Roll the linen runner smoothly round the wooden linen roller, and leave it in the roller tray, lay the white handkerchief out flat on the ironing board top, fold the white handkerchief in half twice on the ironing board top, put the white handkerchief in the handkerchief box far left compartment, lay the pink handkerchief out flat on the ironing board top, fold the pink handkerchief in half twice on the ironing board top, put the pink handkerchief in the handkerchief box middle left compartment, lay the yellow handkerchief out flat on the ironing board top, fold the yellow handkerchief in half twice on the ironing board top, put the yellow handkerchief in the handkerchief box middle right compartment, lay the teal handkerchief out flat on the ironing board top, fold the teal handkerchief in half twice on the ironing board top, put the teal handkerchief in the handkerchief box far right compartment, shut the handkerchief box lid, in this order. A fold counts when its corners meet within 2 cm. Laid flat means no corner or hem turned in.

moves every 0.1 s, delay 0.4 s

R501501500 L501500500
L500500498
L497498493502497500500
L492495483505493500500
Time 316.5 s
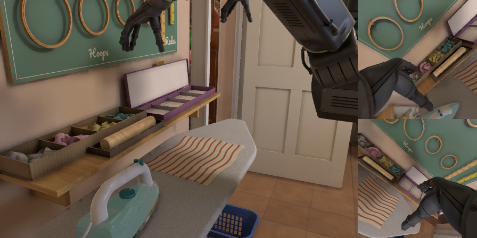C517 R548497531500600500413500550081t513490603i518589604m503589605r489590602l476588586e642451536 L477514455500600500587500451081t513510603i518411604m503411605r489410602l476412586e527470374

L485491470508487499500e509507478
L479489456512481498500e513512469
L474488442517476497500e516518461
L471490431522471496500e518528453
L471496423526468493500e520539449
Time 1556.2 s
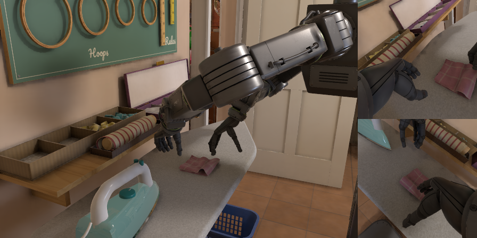C517 R538602493515594469406523524079t512494604i518586605m504585606r489586603l477585588e595559565 L494595477521597515558500418040t512486605i518435606m503434606r489434602l477432592e522521388

hold
R494503499504503503500t500503500i500496500m500498500r500498500l500498501e491495496 L505501493501502501500
R488506498508506506500t500503501i500497501m499500500r500494500l500496502e482490490 L509502486502504502500
R483509496512508508500t500509502i500494501m500498500l500496502e471483486 L512503482503505502500
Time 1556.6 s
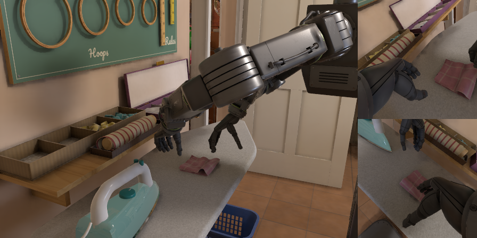C517 R538600492515594469406523524079t512494604i518586605m504585606r489586603l477585588e592556566 L494595477521597515558500418040t512486605i518435606m503434606r489434602l477432592e522521388

R482511495513509509500t500504500i500495500m500496500r500498500l500498501e461471483 L512504481503506502500
R483512495514509509500t500508499i500490500m500490500r500496500l500496502e452458479 L512503483503507502500
R485513497514509510500t500505499i500491500m500489500r500493500l500494502e447447472 L510503486503507502500
R487513498515509509500t500507499i500491500m500489500r500489500l500489502e447441463 L508503489503507502500
R489514500514509509500t500508500i500497500m500495500r500490500l500493501e453444455 L506503492503507502500
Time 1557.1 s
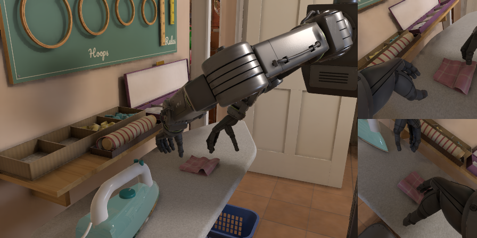C517 R535602492510596474406518529074t512497605i518582606m503584606r489581603l477581589e588554564 L496595474520597516555502417040t512487605i518435606m503434606r489434602l477432592e524520386

R492514502511507508500t500503500i500497500m500495500r500496500l500495500e468462462 L504502495
R494514504508505507500t500503500i500497500m500496500r500496500l500498500
R496514504t500500499i500500499m500499500
R497515503503501504500t501507499i500497499m500498499l500499500
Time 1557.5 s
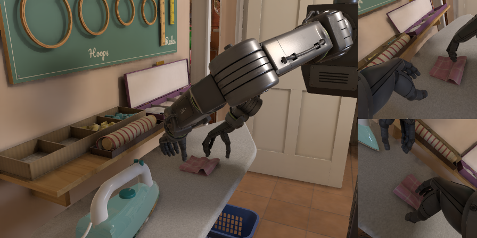C517 R529606490499599487408504539054t512506605i518571606m504573606r489574603l477574592e573540556 L499596469520596518549506413040t512487605i518435606m503434606r489434602l477432592e527519382

R498517501502500504500t500503500i500498500m500498500l500499500e504516495
R499517501t500506500i500496500m500497500e506517496
R501513500501500503500t500499500i500499500m500499500
hold
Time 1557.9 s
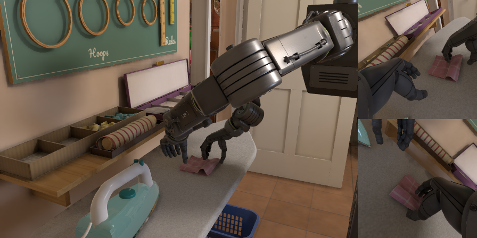C517 R527610491491600498411493545045t512510605i518567606m504568606r489567603l477569592e565532547 L500596468519596519545508411040t512487605i518435606m503434606r489434602l477432592e528519381

R502504500
hold
hold
hold
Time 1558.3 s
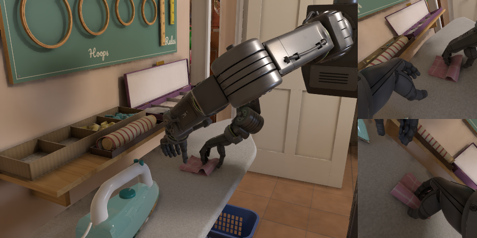C517 R525615492488599500411489545037t513515604i518565605m504566605r489566603l477568592e566536545 L500596468519596519545508411040t512487605i518435606m503434606r489434602l477432592e528519381

R501502502t500501500i500499500m500498500r500495500l500495500
R501502503501500501500t500505500i500498500m500499500r500494500l500494500e498498499
R500503504t500511499i500495500m500497500
R499502503t500513498i500494499m500497499r500497499
R498502503501500501500t501517497i500491499m500495499r500497499l500498500
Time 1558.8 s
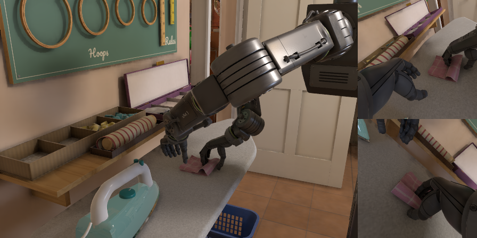C517 R526615492487599500412488545040t513513604i518565605m504566605r489566603l477568592e567537545 L500596468519596519545508411040t512487605i518435606m503434606r489434602l477432592e528519381

R498501502t501511498m500495499r500496500l500496500
R498500501500500499500t501512497i500492499m500494500r500496500l500495500e503504503
R498500501498500497500t500509497i500493498m500494499r500495500l500495500e505505506
R497500502497500495500t500508498i500494499m500495500r500496500l500496500e506506509
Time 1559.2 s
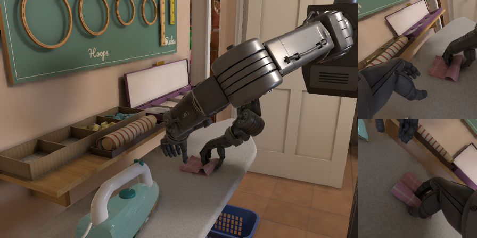C517 R525616493486599501412487545028t513521604i518561605m504563605r489561602l477562592e566536545 L500596468519596519545508411040t512487605i518435606m503434606r489434602l477432592e528519381

R497499503496500494500t500506498i500495499m500495499r500496500l500496500e506505510
R497500502496500493500r500497500l500497500e505505510
R497500502496500493500t500507498i499494499m500496499r500496500l500496500e505505509
R497500502496499493500e505506509
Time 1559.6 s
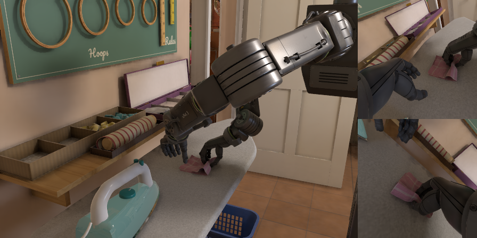C517 R524616493487599501412488545007t514535601i518552604m504556604r490556602l476557592e567537545 L500596468519596519545508411040t512487605i518435606m503434606r489434602l477432592e528519381

R498499502496499493500m500497500e506506508
R499499502496499493500t501509497i500494498m500496500r500497500l501498500e506506508
R499499501496500493500i500493498l501498500e506506506
Rm500496499l500498500
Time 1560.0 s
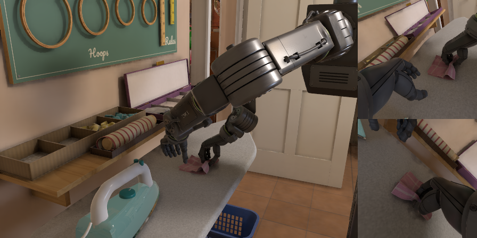C517 R523615493495600496411497545002t514536601i517549604m504552604r489551602l476552592e569539549 L500596468519596519545508411040t512487605i518435606m503434606r489434602l477432592e528519381

Rt501509496i500492498m500496499r500498500l500498500
Rt501510496m500496499r500498500l500498500
Ri500492497m500496499
Rt500510496r500498500l500498500
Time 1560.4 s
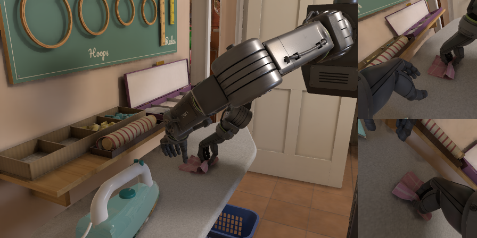C517 R523615494502600492411506545001t514537602i517549604m504551605r489548602l477550592e571541551 L500596468519596519545508411040t512487605i518435606m503434606r489434602l477432592e528519381

Rt500508497i499493498
hold
Rt500512495i499491497m500495498
Rt501513494i500490496
Rt501514494r500499500
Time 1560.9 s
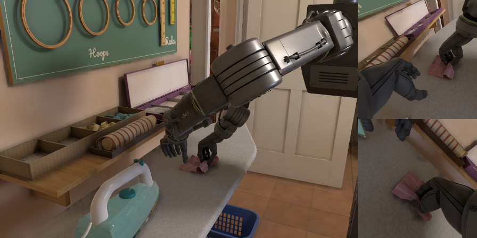C517 R523615494504600491411507545000t514536602i518549605m503550605r489546603l477547592e571541551 L500596468519596519545508411040t512487605i518435606m503434606r489434602l477432592e528519381

Rl500499500
Rm501495498
Ri499489496
Rr500499499
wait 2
Rr500499500
R501500501501500502500m500495498e502504500 L502500499502500501500
R501497501504500505500e505509500 L501499497505499502500
R501494501506500508500e505510499 L500498495508498503500
R501492500507500510500e498500496 L499497494509498504500
R500490500507500511500e487481491 L499497494509498504500
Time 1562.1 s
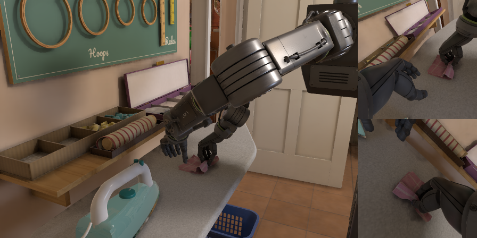C517 R523615494503600491411507545000t514536602i517549605m504549605r489544602l477545592e571541551 L500596468519596519545508411040t512487605i518435606m503434606r489434602l477432592e528519381

R499489500507500512500e477464484 L499497494509497504500
R498489501507500511500t501514494e474456478 L500497494509498504500
R497488502507500510500e475455475 L500497495509498504500
R496487503506500509500m500495498e479458474 L501496495508499504500
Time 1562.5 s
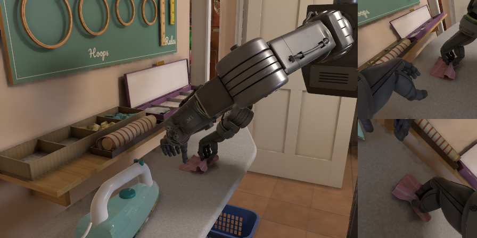C517 R522613494496600497411498545000t514536602i517549605m504548605r489544602l477545592e572543551 L499595467516595526546516413040t512487605i518435606m503434606r489434602l477432592e529519379

R496486504506501508500l500499500e483460474 L501495496508500504500
R495486506506501508500e486463474 L502494497507500504500
R494485506506501508500e489466473 L503494497507500504500
R493485505507500508500i499488496e491468473 L504494498507500504500
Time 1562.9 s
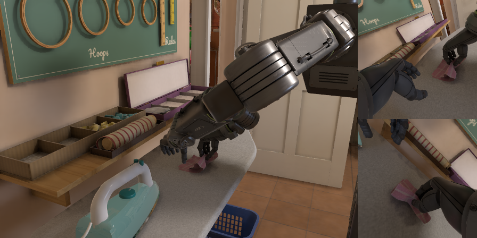C517 R521609494484599504412484544000t514537602i517549605m504548605r489544602l477545592e565532546 L499594466512593535547526416040t512487605i518435606m503434606r489434602l477432592e533520377

R493484504507500508500e493469471 L504494497508500503500
R494483504506500507500t501514494r500499500e495471475 L503495496507500503500
R494482505504500506500m500494498e496474482 L502496496506500503500
R494481505503500505500t501515493e498478490 L501497496505500502500
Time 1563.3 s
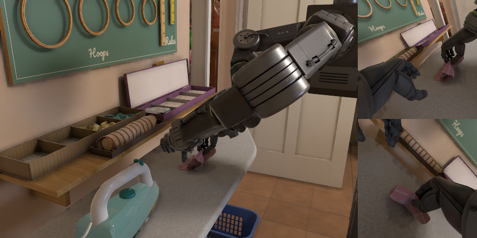C517 R518604496475596511414473543000t514537602i517549605m503548605r489544602l477544592e559518536 L499592465508590543546535418040t512487605i518435606m503434606r489434602l477432592e537521374

R494482506502500504500e499481495 L502498498504501502500
R493480505502500503500i500488495r500499500l500499500 L502496498504501502500
R494481505502500503500e500483499 L502497497
R494480505502500503500e501481499 L502497497504500502500
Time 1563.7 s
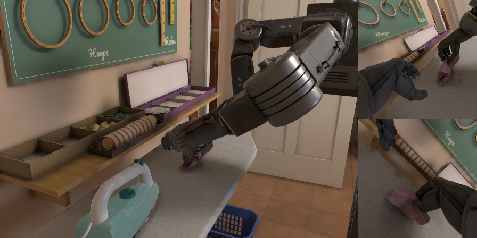C517 R516599497469594515416465541000t514536603i516548606m503548605r489543602l477544592e558511530 L499591464506587549545541421040t512487605i518435606m503434606r489434602l477432592e540524372

R495479505502500504500e501481498 L502497497
R496482504e501483498 L502498497503500501500
L502498498502501501500
hold
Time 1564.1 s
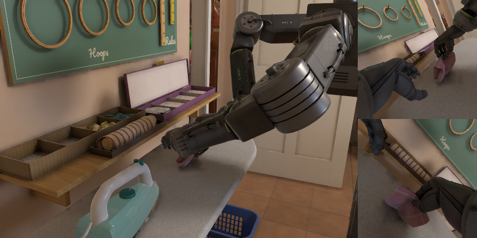C517 R514593499465592517417461541000t514536603i516548606m503548605r489542602l476544592e558505529 L499589463505585552543545422040t512487605i518435606m503434606r489434602l477432592e543526371

hold
hold
hold
hold
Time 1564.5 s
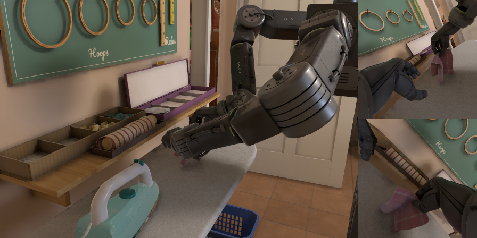C517 R512588500463591518418459540000t514536603i516548606m503548605r489542602l476543592e558500529 L500588462504584555543548423040t512487605i518435606m503434606r489434602l477432592e546528370

hold
hold
hold
hold
